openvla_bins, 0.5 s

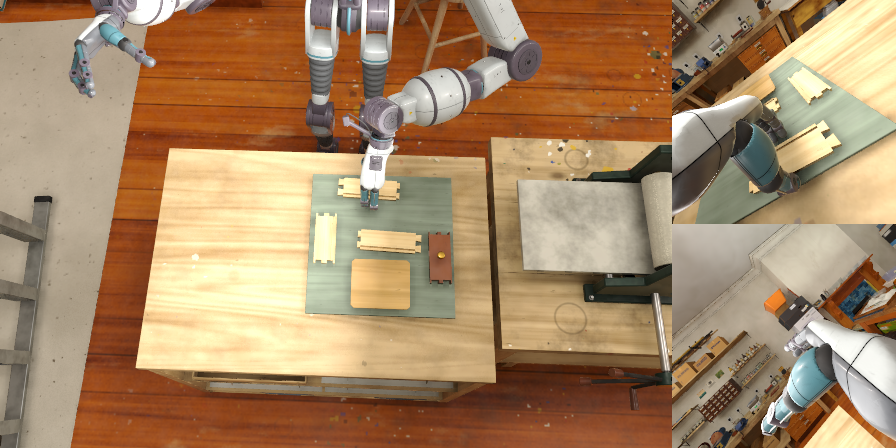R -473 -329 1311, 63 74 -24, -75 49 -46, 119, tips 21 -13 152, 30 130 154, 6 130 155. L 97 -102 1751, 2 35 94, 9 -93 35, 70, tips 21 -10 153, 29 -101 154, 6 -100 154. Base. Camera 1636, -2 -35 -94

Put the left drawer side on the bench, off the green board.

128 128 128 128 128 128 255 128 128 128 128 128 128 128 128 128 128 127 127 128 128 128 136 128 128 128 128 134 128 128 133 128 128 128 128
